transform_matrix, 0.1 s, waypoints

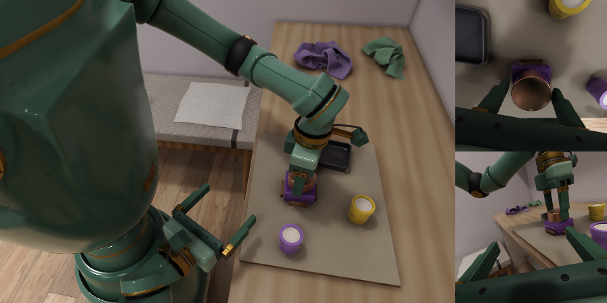R 304 -15 75, 53 85 0, 85 -53 0, 110. L 457 78 67, 0 0 -100, -27 -96 0, 70. Base. Camera 369 -338 601, -11 66 -74, 99 13 -4
right matrix: -0.003 0.845 0.535 0.304 0.000 -0.535 0.845 -0.015 1.000 0.003 0.002 0.075; gripper: 0.110
left matrix: 0.964 -0.268 0.001 0.457 -0.268 -0.963 -0.004 0.078 0.002 0.004 -1.000 0.067; gripper: 0.070
base: 0.000 0.000 0.000

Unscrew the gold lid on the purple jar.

left matrix: 0.967 -0.254 0.000 0.457 -0.254 -0.967 -0.004 0.078 0.001 0.004 -1.000 0.068; gripper: 0.047
